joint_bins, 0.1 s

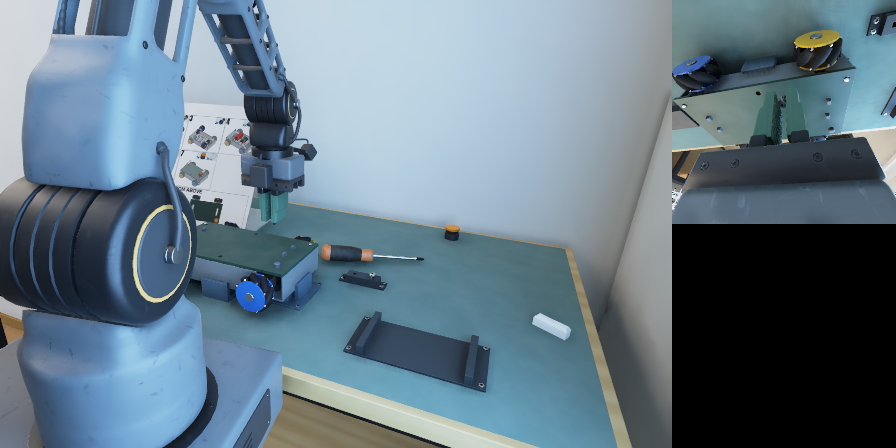R joints -3 18 115 0 47 11, 460 23 114, 0 0 -100, -13 -99 0, 9. Torso joints 516. Base. Camera -190 -256 362, 91 23 -35, 26 -97 3

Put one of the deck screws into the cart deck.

123 129 128 128 127 133 1 128 128 128 128
